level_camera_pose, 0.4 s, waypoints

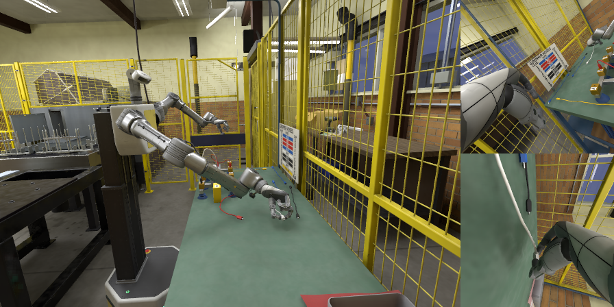R 194 471 857, 5 57 -82, 100 -4 3, 2, tips 17 36 122, 19 62 124, 7 48 73, -11 43 66. L -48 257 1895, 38 88 -30, -70 48 53, 13, tips 16 -30 122, 18 -71 123, 7 -47 81, -10 -44 71. Base. Camera 1369, -1 22 98, 100 4 0
R549618464505557418600496503002t500500500i500500500m500500500r500500500 L488564724538588470430548553013t500500500i500500500m500500500r500500500 B500500500

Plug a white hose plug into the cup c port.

R548617466504559419600498503000t501506498i501494497m500500496r500501495 Lt501500500
